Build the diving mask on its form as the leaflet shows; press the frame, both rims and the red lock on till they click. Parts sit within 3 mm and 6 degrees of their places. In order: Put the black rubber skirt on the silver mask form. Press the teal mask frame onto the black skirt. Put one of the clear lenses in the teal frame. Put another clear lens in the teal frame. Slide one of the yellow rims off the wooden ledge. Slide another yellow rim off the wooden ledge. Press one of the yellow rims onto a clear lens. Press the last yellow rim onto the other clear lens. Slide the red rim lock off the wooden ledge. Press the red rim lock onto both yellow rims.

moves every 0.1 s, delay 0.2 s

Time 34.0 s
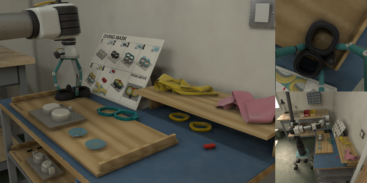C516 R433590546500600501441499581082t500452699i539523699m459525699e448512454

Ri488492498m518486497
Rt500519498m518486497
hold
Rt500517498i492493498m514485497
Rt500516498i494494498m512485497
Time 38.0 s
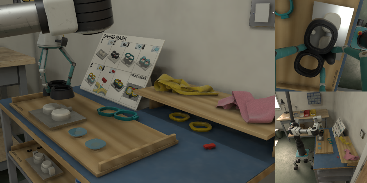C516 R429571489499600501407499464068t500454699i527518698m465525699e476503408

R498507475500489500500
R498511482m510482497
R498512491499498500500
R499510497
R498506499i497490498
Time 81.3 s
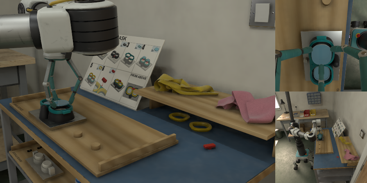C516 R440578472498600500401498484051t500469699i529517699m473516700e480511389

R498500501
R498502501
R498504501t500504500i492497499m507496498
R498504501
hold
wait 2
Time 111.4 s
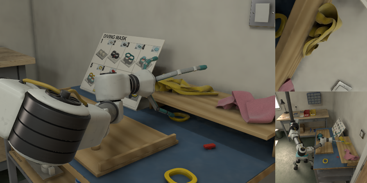C516 R540562481577508563506400506175t500376683i608562682m393562682e469546348

R504501503
R504501503
R504502504501499499500
R504502504
R504502503
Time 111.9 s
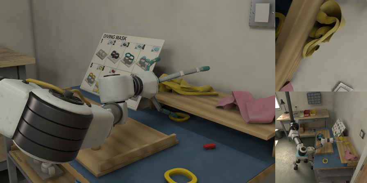C516 R543563483577507564505400504175t500376683i608562682m393562682e470547350

R502500503
R501499502
hold
hold
hold
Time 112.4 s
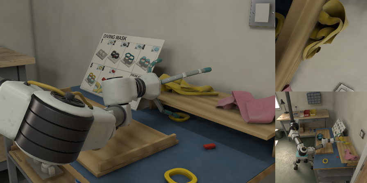C516 R545564484576506564504400504175t500377683i608562682m393562682e470548351

R499498499
R500498497
R502498494
R503498492
R505498490500501500500
R506498488
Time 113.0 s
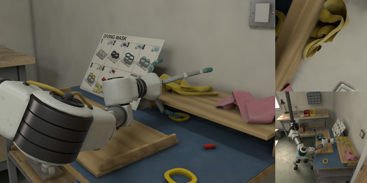C516 R546564483576506564504400504175t500377683i608562682m393562682e470548351

R506499488499501501500
R507500487
R507500487t500498499
R508500487
R508500487t500497499
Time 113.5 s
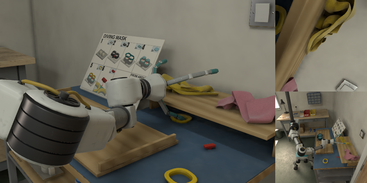C516 R549564478577507563505400504175t500377683i608562682m393562682e469546347

R509500487t500496498
R509500487499501500500t500495498e498494492
R509500487t500495497
R509500487t500494497
R509500487499500500500t500494496
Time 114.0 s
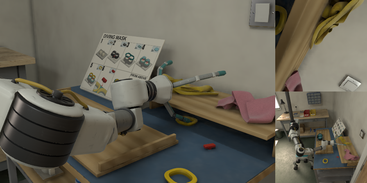C516 R553564472577508563506400505175t500378685i608562682m393562682e468545344

R508500488
R508500488499500500500t500493495
R507500489
R507500490499501500500
R505501492
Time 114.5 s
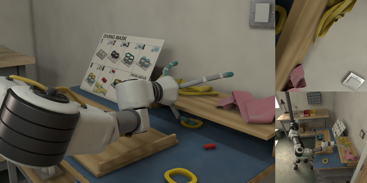C516 R557564466578508563507400505175t500376683i608562682m393562682e467543340

R504501494t500493496
hold
hold
Rt500493496
Rt500493495
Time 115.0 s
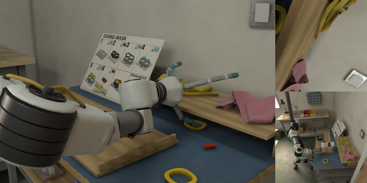C516 R559564464578509562507400506175t500376683i608562682m393562682e466542339

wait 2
R500501498
R502501496
R504501492
R507501489
R509501486t500492495
R512501483
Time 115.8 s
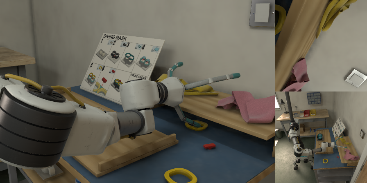C516 R560564463578509562507400506175t500376683i608562682m393562682e466542338

R513501481e497496492
R513502481
R513502482
R513501482t500492495
R514501482
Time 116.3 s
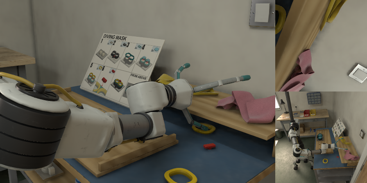C516 R566564455578509562507400505175t500375683i608562682m393562682e464540335

R513502482
R513502482
R512502482
R512501483
R512501483
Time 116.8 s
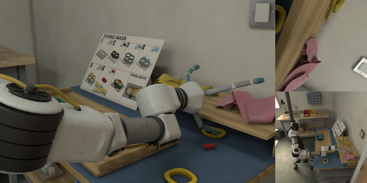C516 R572564448578509562507400505175t500375683i608562682m393562682e463540332

R512501484e497505498
R512501483
R511501483
R511502482499500500500t500493495e497504498
R511502482498501501500e500494497
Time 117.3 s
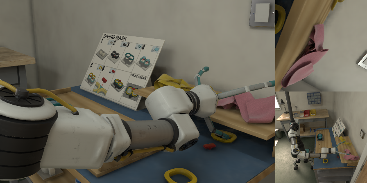C516 R577564441578509562507400505175t500375682i608562682m393562682e462541331

R511501481497502503500e503481497
R508501482497503503500t500493495e504477496
R505500482497503503500t500492495e501483495
R501500482497503503500e498489493
R498500482497502503500e495494491
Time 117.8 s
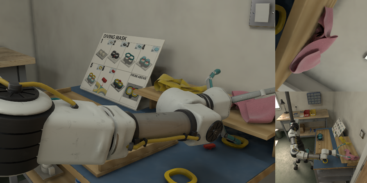C516 R583564433579512561510401507175t500376683i608562682m393562682e462537329

R494501483497502503500e495492490
R492501483497502503500e493488488
R489501485497502503500e495484489
R488501485497502503500
R486501486497503503500
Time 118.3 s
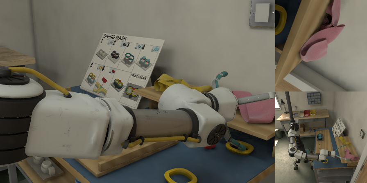C516 R584564423580518557515402510175t500375683i608562682m393562682e460531324

R485501487497503503500
R484501487497503503500
R484501488497503503500
R483501489497502503500
R482501489497502503500
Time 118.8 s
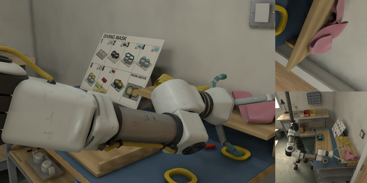C516 R580565417581523554519403512175t500375683i608562682m393562682e457525320

R482501489498502503500
R482500489498503504500
R483501490498503504500
R483501490497503503500
R483501490497502503500
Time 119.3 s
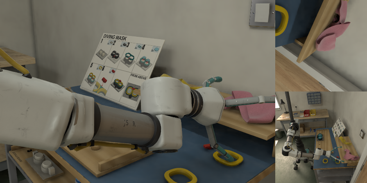C516 R574566411582528550524404515175t500375683i608562682m393562682e452521314

R484501489498502503500
R485501490498502503500
R486501491498502503500t500494496
R489501494
R492501496499501501500
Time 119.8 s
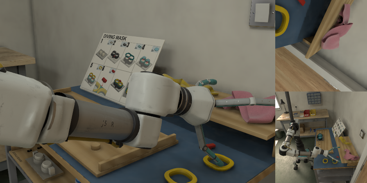C516 R568566406582534547529406517175t500375682i608562682m393562682e448519310

R495501498
hold
hold
R498500500
hold
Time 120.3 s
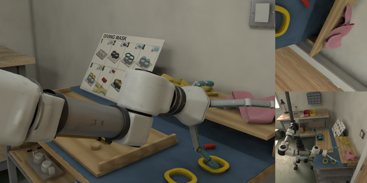C516 R565567404582536545531407518175t500375683i608562682m393562682e446518308

hold
R499499501t500505502i495497503m506497503
R499498501t500512506i490494507m510494507
R499496501t500513507i489494507m511493508
R498493501t500512507i492496506m510494508
R497491501t500511507i491495507m510494508
R497491500t500511508i490494508m510494508
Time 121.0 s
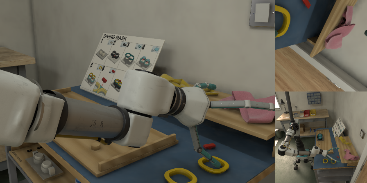C516 R565567404582536545532407518175t500386688i599557688m402557688e446518308

R498490500499500501500t500510507i489494508m510494507
R498489499498500502500t500511504i489494505m510494504
R498488499496498504500t500513502i489494503m511494502
R498489499494496506500t500511501i491494501m510494500
R498489499492495507500t500511500i491494500m510494500
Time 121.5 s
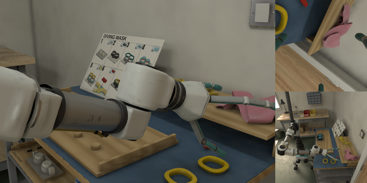C516 R564564404581537545532407519175t500403699i585549699m417548699e445517307

R497490500491495508500t500512500i490494500m510494500
R495491500491494509500t500511500i490494500m510494500
R494492500490494509500t500512500i490494500m510494500
R493493499490494509500t500512500i490494500m510494500
R492494499491494509500t500512500i490494500m510494500
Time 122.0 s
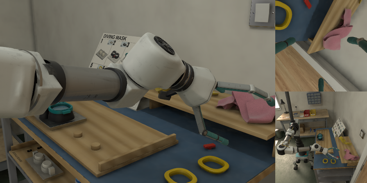C516 R564561403573552545541415532138t500425700i566538700m436537700e445515308

R492496500491495509500t500512500i490494500m510494500
R493497500491495509500t500512500i490494500m510494500
R493498500490495509500t500505500i490495500m504498500
R493498499491494509500t500505500i496498500m505498500
R493499499491494509500t500501500m501500500
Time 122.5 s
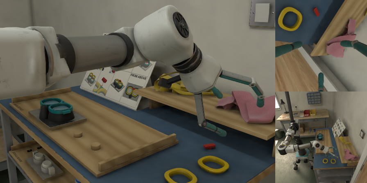C516 R561560403561566543548426547100t500444700i551529700m451528700e449516311

R493499498491494508500t500506500i495497500m507496500
R493499499491495508500t500501500i498499500m502499500
R493499499491495508500t500504500i495497500m505497500
R493498499491494509500t500499500i501501500m498501500
R493499499490494509500t500499500
